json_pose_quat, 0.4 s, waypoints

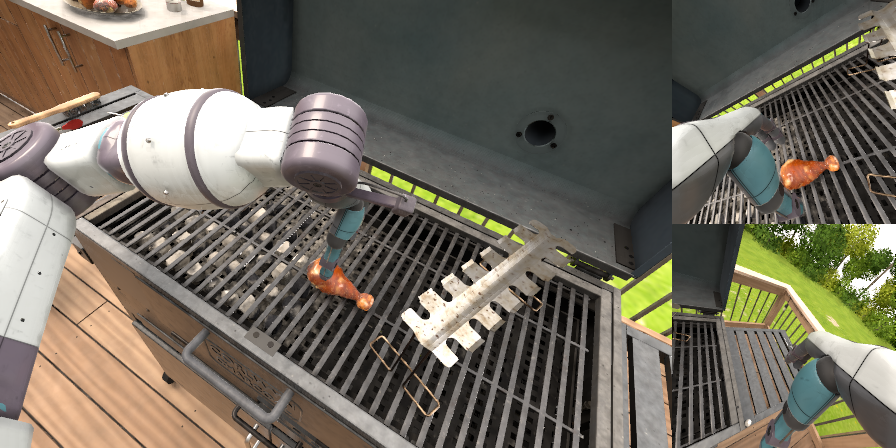R 755 80 402, 0 0 -100, 100 0 0, 119, tips 21 -13 152, 30 130 154, 6 130 155. L 509 552 206, -11 -15 -98, -55 -82 19, 94, tips 21 -1 153, 30 -115 154, 6 -115 154. Camera 366 212 652, 25 64 -73, 96 -24 12
{"right": {"position": [0.755, 0.080, 0.402], "rotation": [0.001, -0.707, -0.707, 0.000], "gripper": 0.119, "thumb": [0.021, -0.013, 0.152], "index": [0.030, 0.130, 0.154], "middle": [0.006, 0.130, 0.155]}, "left": {"position": [0.509, 0.552, 0.206], "rotation": [0.089, 0.953, -0.289, -0.029], "gripper": 0.094, "thumb": [0.021, -0.001, 0.153], "index": [0.030, -0.115, 0.154], "middle": [0.006, -0.115, 0.154]}}

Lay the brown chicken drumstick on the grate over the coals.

{"right": {"position": [0.754, 0.080, 0.403], "rotation": [0.000, -0.707, -0.707, 0.000]}, "left": {"position": [0.493, 0.557, 0.194], "rotation": [0.005, 0.923, -0.384, -0.002]}}
